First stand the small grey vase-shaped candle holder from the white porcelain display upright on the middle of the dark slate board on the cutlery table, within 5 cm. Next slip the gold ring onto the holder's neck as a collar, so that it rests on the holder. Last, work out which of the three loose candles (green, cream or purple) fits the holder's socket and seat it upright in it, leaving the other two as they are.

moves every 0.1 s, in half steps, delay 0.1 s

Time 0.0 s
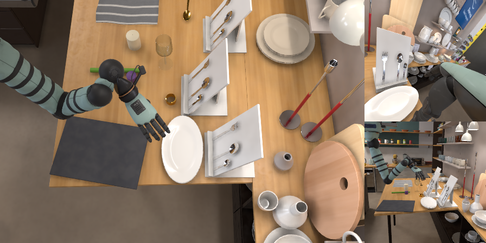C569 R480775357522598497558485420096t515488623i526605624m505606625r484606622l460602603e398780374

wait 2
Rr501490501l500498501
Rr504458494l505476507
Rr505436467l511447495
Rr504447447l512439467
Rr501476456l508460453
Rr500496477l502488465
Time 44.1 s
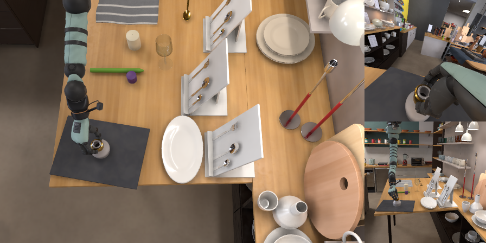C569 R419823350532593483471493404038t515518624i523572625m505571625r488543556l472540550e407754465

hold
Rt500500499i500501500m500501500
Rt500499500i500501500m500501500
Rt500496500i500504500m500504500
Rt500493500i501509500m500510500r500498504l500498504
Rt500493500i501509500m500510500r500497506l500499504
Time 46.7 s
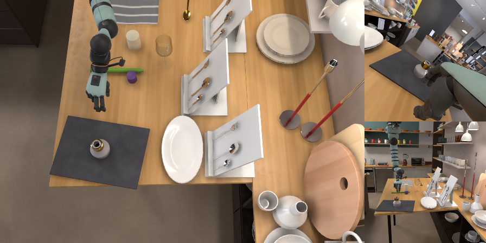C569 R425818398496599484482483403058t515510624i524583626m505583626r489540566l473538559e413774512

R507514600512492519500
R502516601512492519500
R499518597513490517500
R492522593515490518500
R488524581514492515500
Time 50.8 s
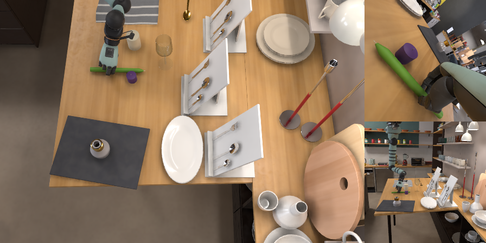C569 R422839445469595500499500400013t515531624i522560625m505559625r489540559l473539553e398774534

R501428498499502496500
R504418489495504490500r500501498l500501499
R505434462491510484500
R506456434486516480500
R505468419483518477500
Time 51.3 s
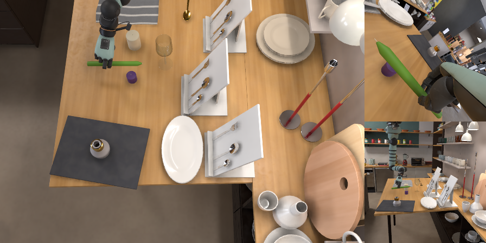C569 R423821441476597497495496400013t515531624i522560625m505558625r488542556l472540551e400774533

R503476420482520474500
R502478418482520474500
R502478416482518474500
R500478415482518472500
R500476417482518472500
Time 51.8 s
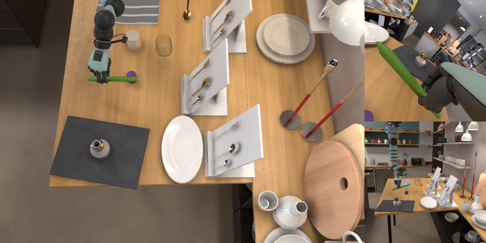C569 R425814418497599484475484405013t515531624i522560625m505558625r488542556l472540551e407775526

R500474417482518472500
R500474415483516471500
R499472415483516471500
R497472414484516469500
R497472414484514469500
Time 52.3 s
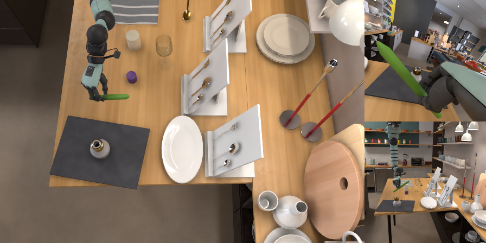C569 R425807394519593467455479413013t515531624i522560625m505558625r488542556l472540551e411774515

R494472415485514469500
R493470417486512467500
R494470415486512467500
R493472419486510467500t505530487i499483493r500501500
R494472421489510466500
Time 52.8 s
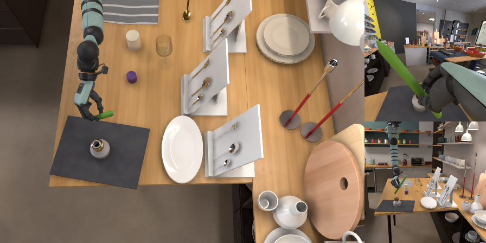C569 R424799370539578452438484423013t515531624i522560625m505558625r488542556l472540551e412771499

R491478431490508469500
R494482440490506473500
R494494457495504479500
R495500466495504483500
R495510477496504488500
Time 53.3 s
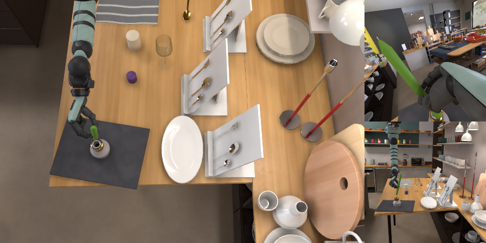C569 R422793352555561443431495428012t515532624i522560625m505558625r488543556l472540551e410766485

R498518487499502491500
R499514496499500496500
hold
hold
R500500500
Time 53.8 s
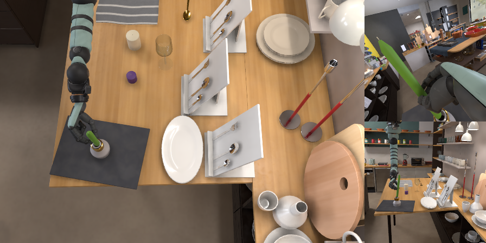C569 R422795348558556441429498429012t515532624i522560625m505558625r488543556l472540551e409765482

R501504498504500506500
R499508496507500511500
R499508496505500510500
R500510500504500506500
R500508500
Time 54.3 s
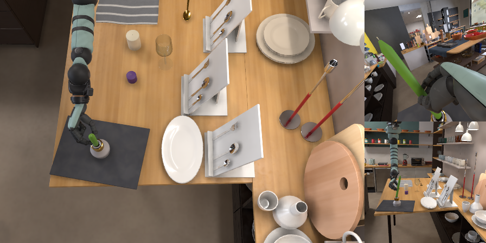C569 R422797348554562443429497429012t515532624i522560625m505558625r488543556l472540551e410764480

R501504498
R501500496
R503500497
R503500497498500499500
R499504502497500497500
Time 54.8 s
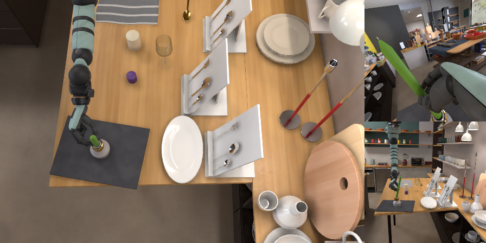C569 R422798347554562443429497429012t515532624i522560625m505558625r488543556l472540551e410764479

R494504504494500494500
R491506507492500493500
R493506508490500492500
R493508508491500490500
R493506508491500490500
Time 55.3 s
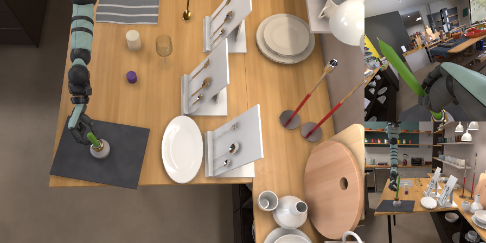C569 R421799349558555439429496429012t516531624i522560625m505558625r488543556l472540551e409765482

R491504507490500492500
R493508508492500493500
R493508508493500491500
R493508508491500490500
R491508507492500493500
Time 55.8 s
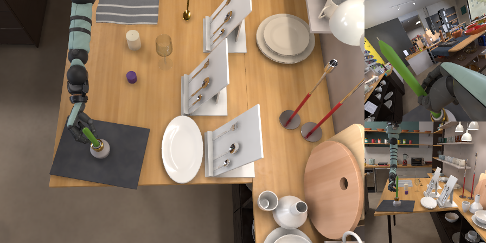C569 R419801351562545435429496430012t516532624i522560625m505558625r488543556l472540551e407766485

R494508506492500493500
R496510505494500494500
R499512504
R500510500
R500510500
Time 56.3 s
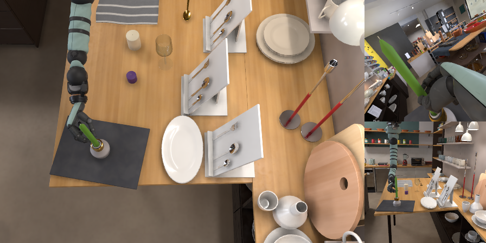C569 R418803352564538433429496430012t516532624i522560625m505558625r488543556l472540551e406767486

R498510499
R498512499
R500510500
R500510500
R500510500
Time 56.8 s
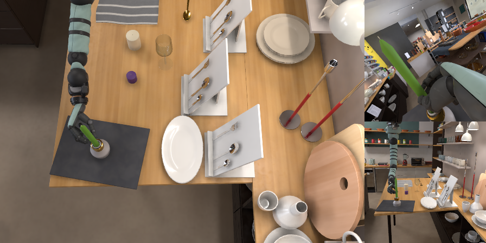C569 R418806352564538433429496430012t516532624i522560625m505558625r488543556l472540551e406766485

R500510500
R500512500
R500512500
R500510500t504529488i499482493m500487494
R500512500
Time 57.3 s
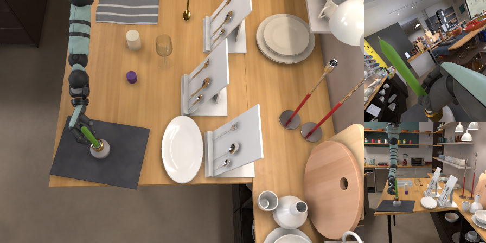C569 R418809352564538433429496430012t516532624i522560625m505558625r488543556l472540551e406766484

R500510500
R500510500
R500512500
R501510498
R500510500
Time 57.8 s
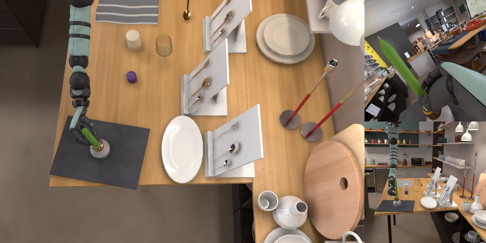C569 R418812352564538433429496430012t516531624i522560626m505558625r488543556l472540551e406765482

R499500502
hold
hold
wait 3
Rt502517495i499489496m500493497
Rt500502500i500499500m500499500
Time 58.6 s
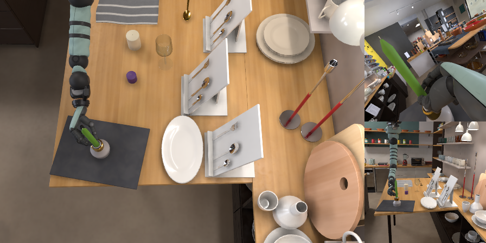C569 R418812352564538433429496430012t516531624i522560626m505557625r488543556l472540551e406765482

Rt500499500i500501500m500501500
hold
R502500501t500500499i500501500m500501500
Ri500501500m500501500
Rt500496500i500505500m500505500
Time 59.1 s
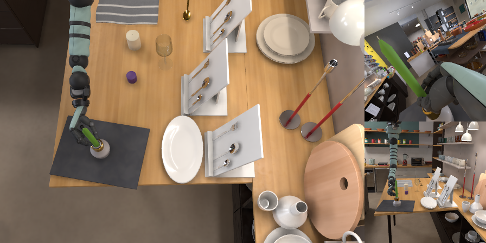C569 R418812352564538433429496430017t516529624i522562626m505559625r488543556l472540551e406765482

Rt499493500i501508500m500511500r500498504l500499503
Rt499490500i501510499m500514499r500499505l501498505
Rt499490500i501510500m500513500r500500506l501498506
Rt500490500i501510500m500511500r500499506
Rt500490500i501511500m500510500l500500503
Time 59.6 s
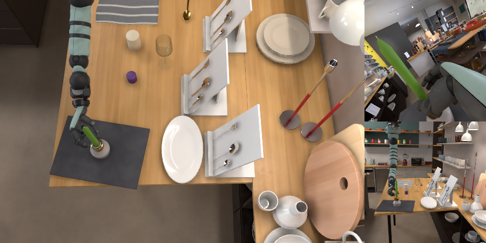C569 R418812352564538433429496430038t515519624i523572625m505573625r488542560l473538556e406765482

Rt500492500i501509500m500508500r500498504l500500502
hold
Rt500498500r500500501
hold
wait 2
R494500506
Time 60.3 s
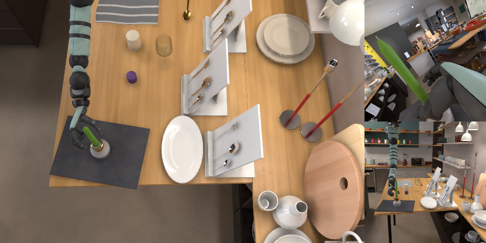C569 R418812352564538433429496430060t515509624i524584626m505584625r489540566l473538559e406765482

R479498522
R466496537
R459492543
R463488538
R470490530
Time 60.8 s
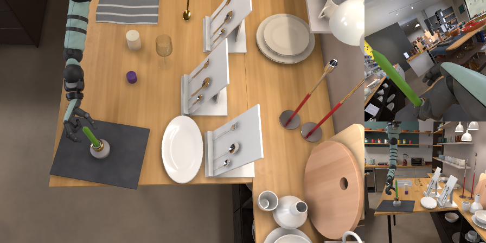C569 R410810360563538433429496430060t515509624i524584626m505584625r489540566l473538559e404769491

R477492524
R480492520
R486494516
hold
hold
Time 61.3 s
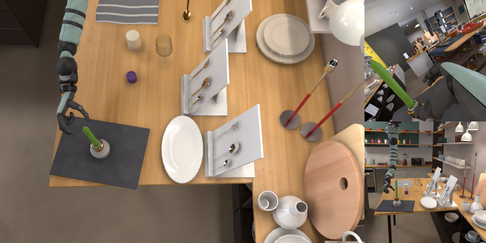C569 R405808366564538433429496430060t515509624i524584626m505584625r489540566l473538559e403771498

hold
hold
hold
hold
hold
